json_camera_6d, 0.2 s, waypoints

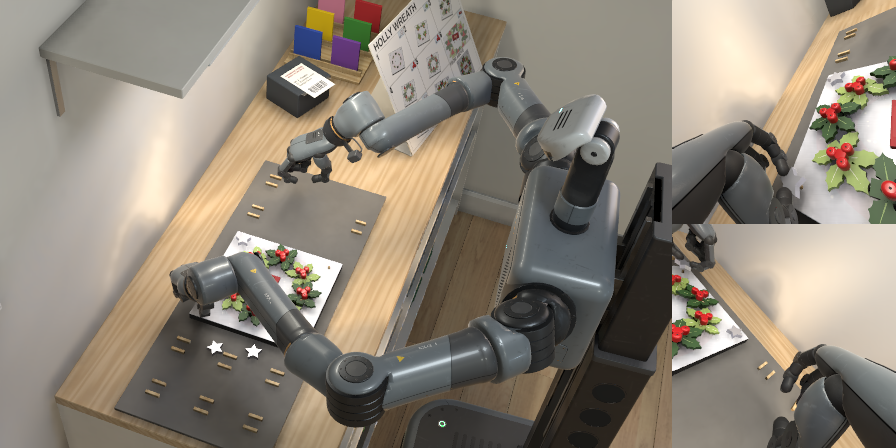R -69 -94 1971, -7 67 74, -100 -10 -1, 16, tips 17 24 108, 26 68 109, 6 44 74, -13 40 66. L -272 156 1794, -7 67 73, 51 66 -55, 5, tips 17 -30 108, 25 -58 109, 6 -45 64, -13 -42 57. Base. Camera 1486, 7 -68 -73
{"right": {"position": [-0.069, -0.094, 1.971], "rotation": [-0.066, 0.733, -0.677, -0.995, -0.098, -0.009], "gripper": 0.016, "thumb": [0.017, 0.024, 0.108], "index": [0.026, 0.068, 0.109], "middle": [0.006, 0.044, 0.074], "ring": [-0.013, 0.040, 0.066]}, "left": {"position": [-0.272, 0.156, 1.794], "rotation": [0.856, -0.336, 0.394, 0.512, 0.658, -0.552], "gripper": 0.005, "thumb": [0.017, -0.030, 0.108], "index": [0.025, -0.058, 0.109], "middle": [0.006, -0.045, 0.064], "ring": [-0.013, -0.042, 0.057]}, "base": [0.000, 0.000, 0.000]}

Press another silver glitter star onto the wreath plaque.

{"right": {"position": [-0.069, -0.094, 1.971], "rotation": [-0.066, 0.733, -0.677, -0.995, -0.098, -0.009], "gripper": 0.017, "thumb": [0.017, 0.023, 0.107], "index": [0.026, 0.068, 0.109], "middle": [0.006, 0.044, 0.074], "ring": [-0.013, 0.040, 0.066]}, "left": {"position": [-0.271, 0.158, 1.797], "rotation": [0.846, -0.345, 0.407, 0.528, 0.656, -0.539], "gripper": 0.000, "thumb": [0.018, -0.037, 0.105], "index": [0.024, -0.052, 0.106], "middle": [0.006, -0.044, 0.064], "ring": [-0.013, -0.042, 0.057]}, "base": [0.000, 0.000, 0.000]}
